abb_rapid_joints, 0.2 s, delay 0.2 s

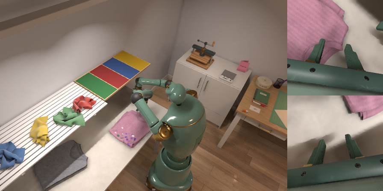R joints 82 27 -66 76 119 -100 -104, 597 -97 838, -5 43 -90, 4 90 42, 46. L joints 133 -6 -124 98 123 -78 141, 490 -7 876, 29 22 -93, 42 -90 -8, 47. Torso joints 216. Base. Camera -200 1054 2302, 37 -61 -70, -81 -58 8
T_ROB_R: MoveAbsJ [82.0,27.1,-65.6,75.9,118.7,-99.7,-104.5], vmax, fine, tool0;
T_ROB_R: g_MoveTo 46.5;
T_ROB_L: MoveAbsJ [133.2,-5.9,-124.0,98.3,122.7,-78.3,141.0], vmax, fine, tool0;
T_ROB_L: g_MoveTo 46.5;
Set_torso [215.7];
Set_base [0.0,0.0,0.0];

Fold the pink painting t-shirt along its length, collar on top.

T_ROB_R: MoveAbsJ [82.8,23.0,-64.5,67.8,123.7,-103.0,-110.3], vmax, fine, tool0;
T_ROB_L: MoveAbsJ [132.6,-8.0,-124.7,94.7,127.3,-79.6,143.6], vmax, fine, tool0;
Set_base [0.1,-0.2,0.0];
